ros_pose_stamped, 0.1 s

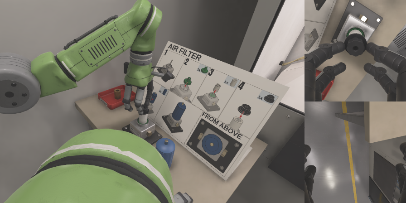R 442 -117 998, 34 8 -94, 92 21 34, 126, tips 18 -74 147, 18 74 147, -18 74 147, -18 -74 147. L 539 229 1004, 0 0 -100, -72 -69 0, 29, tips 18 23 147, 18 -23 146, -18 -22 146, -18 22 147. Base. Camera 360 -178 1338, 40 71 -58, 90 -43 8
right_pose: {position: {x: 0.4417, y: -0.1172, z: 0.9975}, orientation: {x: 0.614, y: 0.770, z: 0.136, w: 0.109}}
right_gripper: {position: 0.1261}
right_thumb: {thumb_x: 0.0184, thumb_y: -0.0739, thumb_z: 0.1467}
right_index: {index_x: 0.0184, index_y: 0.0737, index_z: 0.1467}
right_middle: {middle_x: -0.0184, middle_y: 0.0737, middle_z: 0.1467}
right_ring: {ring_x: -0.0184, ring_y: -0.0737, ring_z: 0.1467}
left_pose: {position: {x: 0.5388, y: 0.2286, z: 1.0041}, orientation: {x: -0.920, y: 0.392, z: 0.000, w: 0.001}}
left_gripper: {position: 0.0293}
left_thumb: {thumb_x: 0.0180, thumb_y: 0.0227, thumb_z: 0.1467}
left_index: {index_x: 0.0184, index_y: -0.0227, index_z: 0.1463}
left_middle: {middle_x: -0.0184, middle_y: -0.0223, middle_z: 0.1463}
left_ring: {ring_x: -0.0184, ring_y: 0.0222, ring_z: 0.1466}
base: {forward: 0.0000, left: 0.0000, turn_left: 0.000}

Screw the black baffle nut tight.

right_pose: {position: {x: 0.4417, y: -0.1173, z: 0.9975}, orientation: {x: 0.614, y: 0.770, z: 0.136, w: 0.109}}
right_thumb: {thumb_x: 0.0184, thumb_y: -0.0738, thumb_z: 0.1467}
right_index: {index_x: 0.0184, index_y: 0.0736, index_z: 0.1467}
right_middle: {middle_x: -0.0184, middle_y: 0.0736, middle_z: 0.1467}
right_ring: {ring_x: -0.0184, ring_y: -0.0736, ring_z: 0.1467}
left_pose: {position: {x: 0.5390, y: 0.2293, z: 1.0040}, orientation: {x: -0.911, y: 0.412, z: 0.001, w: 0.001}}
left_gripper: {position: 0.0158}
left_thumb: {thumb_x: 0.0180, thumb_y: 0.0182, thumb_z: 0.1468}
left_index: {index_x: 0.0184, index_y: -0.0126, index_z: 0.1463}
left_middle: {middle_x: -0.0184, middle_y: -0.0163, middle_z: 0.1463}
left_ring: {ring_x: -0.0184, ring_y: 0.0175, ring_z: 0.1466}
base: {forward: -0.0001, left: -0.0001, turn_left: 0.000}
